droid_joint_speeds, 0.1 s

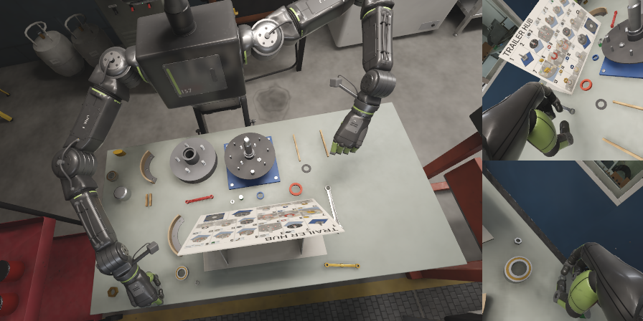R joints 71 37 -85 60 76 -39 9, 658 -246 884, 0 3 -100, 95 30 1, 2, tips 18 34 107, 18 57 108, 6 44 66, -10 40 59, -21 40 53. L joints 54 111 -68 122 118 -42 -41, 318 403 1015, 1 1 -100, -76 65 0, 8, tips 18 -30 106, 18 -63 108, 7 -43 74, -10 -40 66, -22 -39 60. Torso joints 473. Base. Camera 646 126 1761, -41 -5 -91, 13 98 -11

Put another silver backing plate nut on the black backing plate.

[0.00, 0.00, 0.00, 0.00, 0.00, 0.00, 0.00, 1.00, 0.000, 0.000, 0.000, 0.000, 0.000, 0.000, 0.000, 0.001, -0.029, 0.000, 0.000, 0.000, -0.005, 0.010, -0.018, 0.00, 0.00, 0.00, 0.00, 0.00, 0.00, 0.00, 0.92, 0.000, 0.000, 0.000, 0.000, 0.000, 0.000, 0.000, 0.000, 0.000, 0.000, 0.000, 0.000, 0.000, 0.000, 0.000, 0.000, 0.000, 0.000, 0.00]
